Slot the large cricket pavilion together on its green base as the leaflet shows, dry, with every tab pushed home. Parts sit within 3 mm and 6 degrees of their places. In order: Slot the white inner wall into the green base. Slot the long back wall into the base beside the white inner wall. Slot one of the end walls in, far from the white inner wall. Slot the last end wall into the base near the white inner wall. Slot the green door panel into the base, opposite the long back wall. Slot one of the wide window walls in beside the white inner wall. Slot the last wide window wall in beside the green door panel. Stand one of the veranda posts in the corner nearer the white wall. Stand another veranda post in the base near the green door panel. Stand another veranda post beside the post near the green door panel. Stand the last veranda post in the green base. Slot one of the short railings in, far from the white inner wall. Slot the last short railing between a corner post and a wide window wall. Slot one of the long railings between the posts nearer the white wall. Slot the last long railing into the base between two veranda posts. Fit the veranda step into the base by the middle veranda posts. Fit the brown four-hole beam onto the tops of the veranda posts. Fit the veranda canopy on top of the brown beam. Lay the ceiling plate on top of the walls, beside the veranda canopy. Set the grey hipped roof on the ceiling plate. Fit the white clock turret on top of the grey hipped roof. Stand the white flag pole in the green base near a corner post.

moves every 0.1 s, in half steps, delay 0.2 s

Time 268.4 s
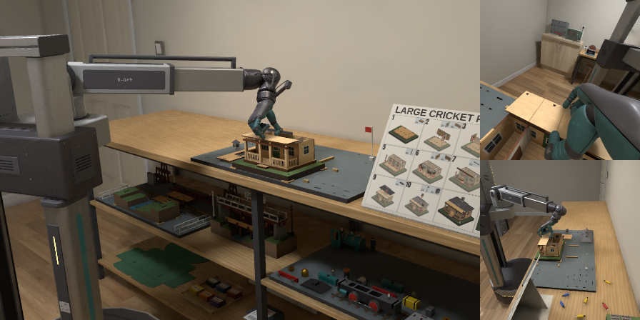C516 R522608686531590469429500429025t516516607i516580606m507532572r492529565l483531558e500562718

hold
hold
R500502503t499505498i501495500
R500504503
R499506502
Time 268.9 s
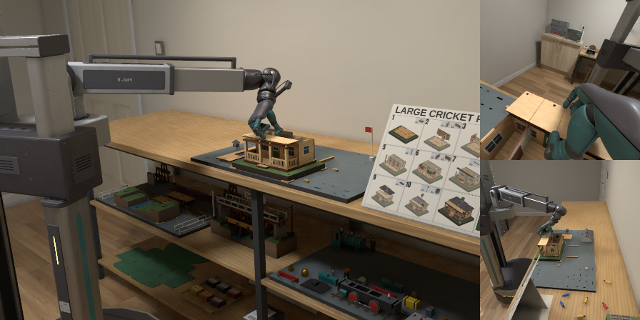C516 R523608686531590469429500429025t516516607i516580606m507532572r492529565l483531558e500562718

R499508502
R500510503
R500500503
hold
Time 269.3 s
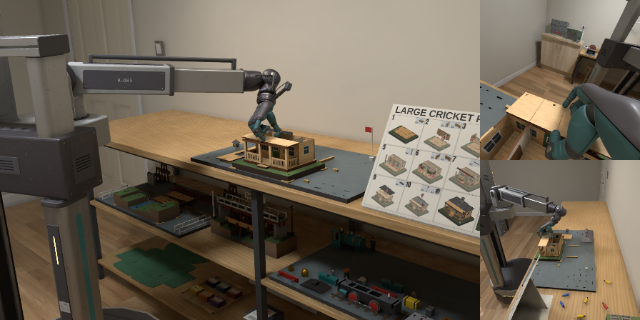C516 R522609686531590469429500429024t516518607i517581607m507532572r492529565l483531558e500563718

hold
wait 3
R500494503
R500490503
R499490502
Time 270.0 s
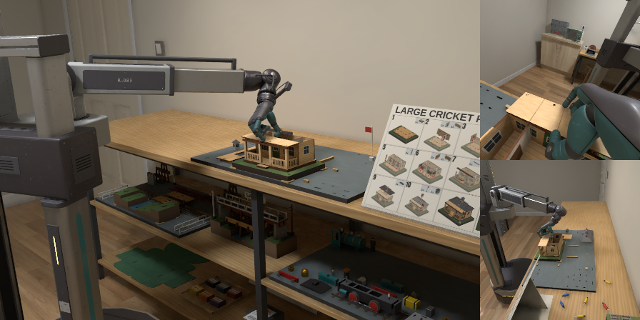C516 R523609686531590469429500429024t516518607i516581607m507532572r492529565l483531558e500563718

R499492502
R499494502
hold
hold
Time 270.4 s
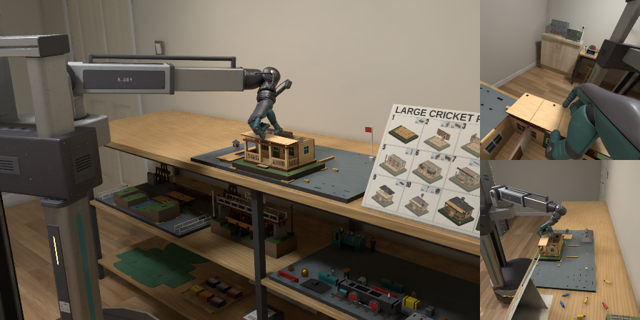C516 R522607686531590469429500429024t516518607i516581607m507532572r492529565l483531558e500561718

hold
R502502504496502499500
R502504504493504500500
R502506504494504498500t500502499
R502504504494504498500
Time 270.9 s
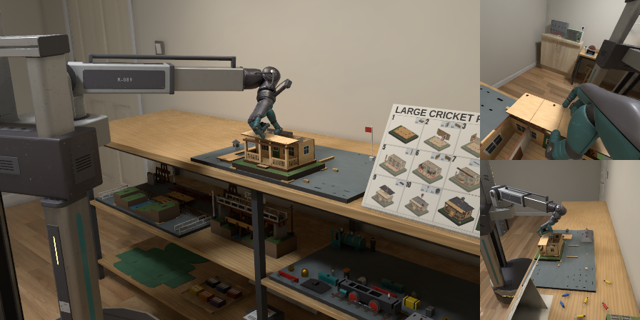C516 R523607686531589468429499430024t516518607i516581607m507532572r492529565l483531558e500562719

hold
hold
hold
R499500502
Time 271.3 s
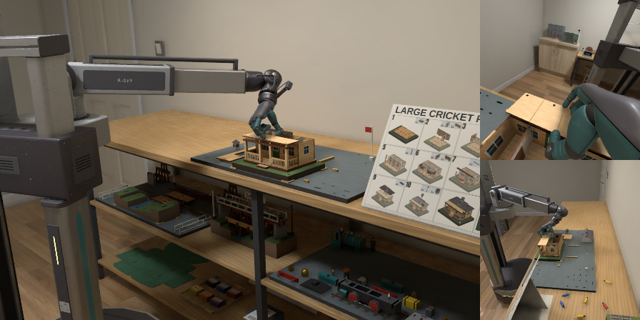C516 R523608687531588463427497432024t516518607i516581607m507532572r492529565l483531558e501564720

R500502503498500499500
R500504503
R499506504
R498508503
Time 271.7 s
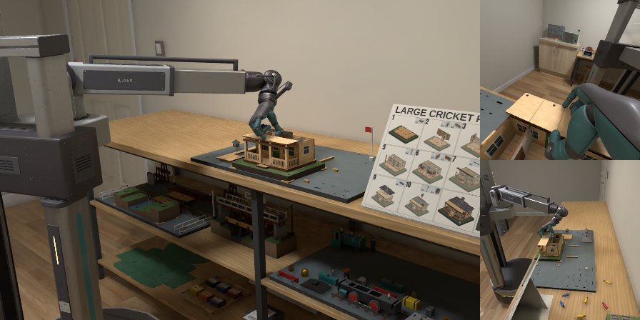C516 R523608687531587463427497432024t516518607i516581607m507532572r492529565l483531558e501564720

R499508502
R499506502
hold
R500502503
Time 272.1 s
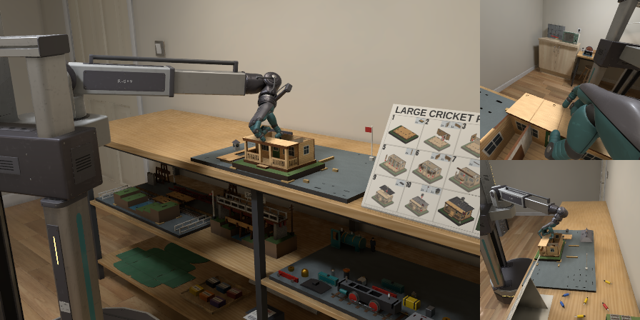C516 R523610687531587463427497432024t516518607i516581607m507532572r492529565l483531558e501566720

hold
hold
Rt499501500i500497499r500500499l500500501
Rt500500501i500499500r500499500l501500500
Rt500499500i500501501r499500500l501500500
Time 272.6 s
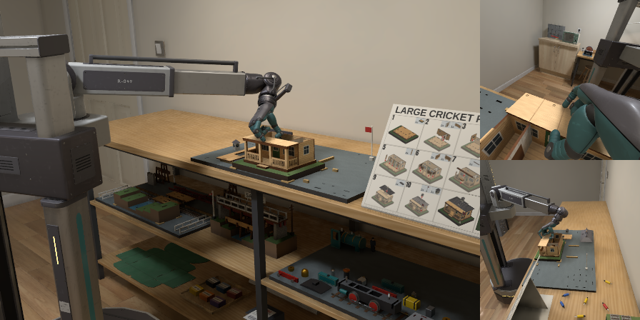C516 R523610687531587463427497432024t516518606i516581607m507532572r492529565l483531558e501566721

Rt500499500i500502502r500500499l501500500
Rt500498500i500502503r500501500
Rt499498501i499502504
Rt499496503i499504506
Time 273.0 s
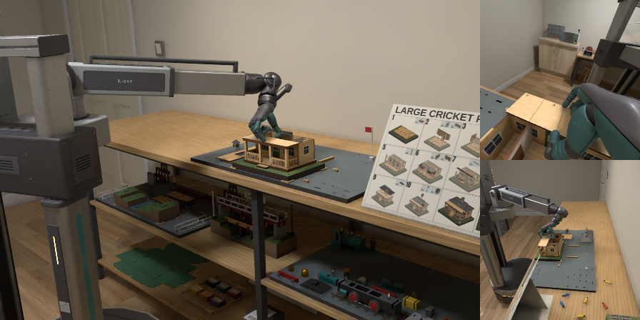C516 R523610687531587462427497432025t516517607i517582608m507532572r492529566l483531558e501566721

R502504501t499497502r500500499
Ri499504504
Ri499504503
R502502501
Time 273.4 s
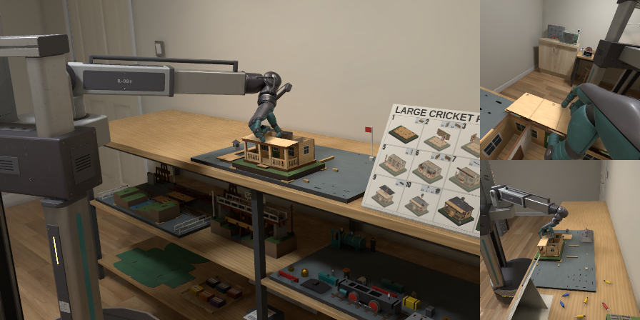C516 R523609687531587462427496432030t515513609i517584613m507532572r492530566l483531558e501565721

R503490500i498504501
R500482507501492498500i498498497m500504515r499502512l499502513
R492478519503482500500t500504500i499494500m500504514r499502511l499502512
R485484528502472501500t500507499i501491500m500502506r499501504l500501505
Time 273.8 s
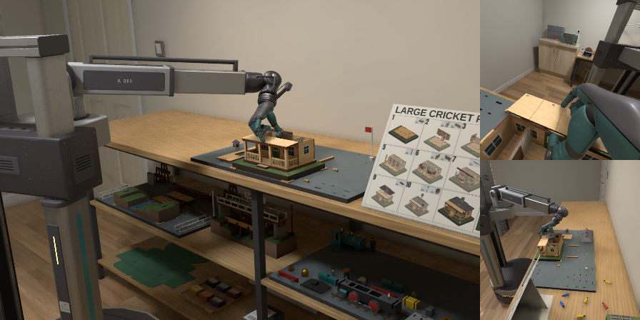C516 R523608687531587462427496432032t515513609i516587616m507532572r492529566l483531558e501564721

R484496533500466500500t500501498i500500498m499502503r500501503l500501503
R484502536500464500500t501500498i501500493r500500502
R483502537502464501500i501500493m500501503l500501503
R482502536502464501500t501502499i501497494
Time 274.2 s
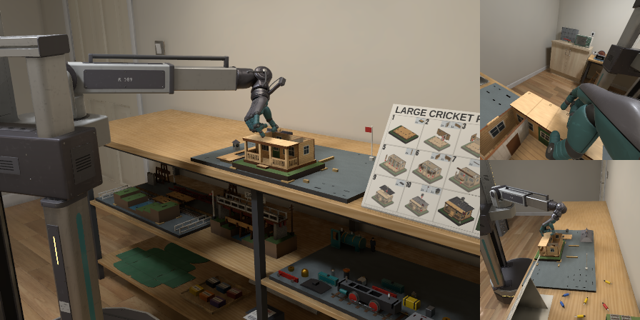C516 R521605692537588470441497419025t515517608i515580614m506535584r491531576l482532568e492561724

R482502536502464501500i499499500
R483502534500464500500t500505499i500496500m500499497r500499497l501499498
R484502536499464502500t500502499i500498498m499500500r500500499l500500501
R484502536500464503500t501502499i501497498m500500501
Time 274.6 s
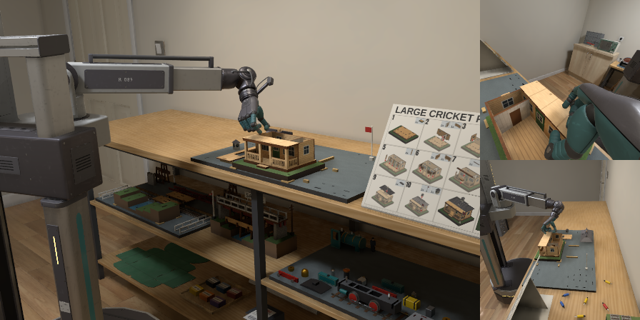C516 R517606700543588482466497406025t516518607i516579607m506537587r491531578l482532570e479561728

R484502536502464501500
R484502536502464501500t500502499i500496500
R486502534502464501500i501496499m500500499l501500500
R484504536502464501500t500500499i500498499m500501500
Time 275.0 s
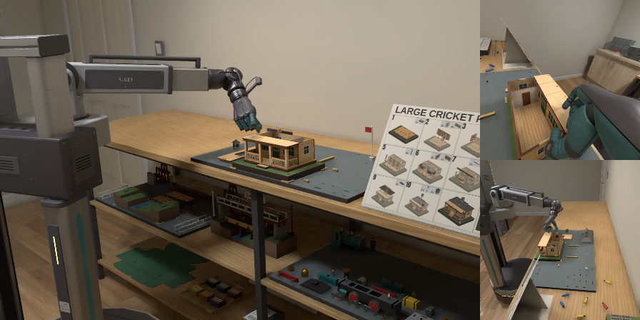C516 R514606708545589494493497400021t517521606i517576606m506536587r491531578l481532570e467561729

R484504536502464501500t500501500m500501500
R484502536502462501500t500502499i500497499m500500499r500500499
R486502534502464501500t500501499i500499500m500499500r499500500
R486504534502464501500t501503499i501496500m500500501r499500500
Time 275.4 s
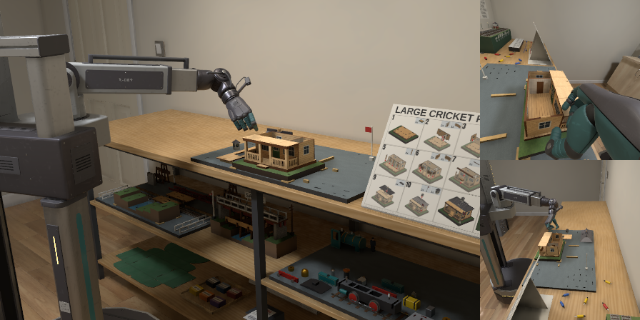C516 R510607716544590507521498402018t517522605i517573605m506537586r491531578l482532570e457561728

R486506534502464501500t500501500i500499500m500500501r500499500
R484512536502464501500t500504499i500496499m500499498r501499497l501500498
R484522536500464503500t500502500i500498500m499500500r501500500l501500501
R490540532500468503500t500504500i500496500m500500501
